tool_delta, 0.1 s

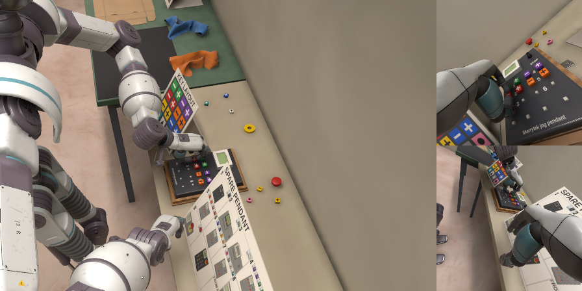R -136 1217 699, 2 100 6, 37 -6 93, 70, tips 21 13 153, 30 103 155, 6 104 155. L -67 1269 1084, 12 97 22, -94 19 -30, 4, tips 24 -40 133, 27 -73 136, 8 -56 78. Base. Camera 2094, 1 74 67, 100 -1 0

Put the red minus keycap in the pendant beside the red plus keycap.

R500500500t500500500i500500500m500500500 L499499498500500500502t500502500i500498500m500500500
